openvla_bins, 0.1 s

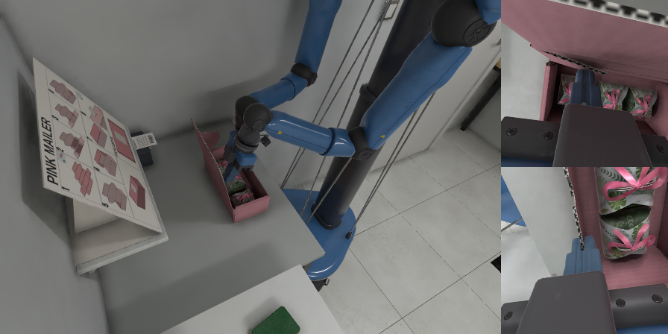R -28 -38 1101, -8 66 75, -89 29 -35, 3. L -65 33 911, -38 72 58, -45 -69 57, 0. Base. Camera 875, 8 -66 -75

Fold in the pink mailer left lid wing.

128 128 128 128 128 128 0 134 128 128 128 128 128 0 128 128 128
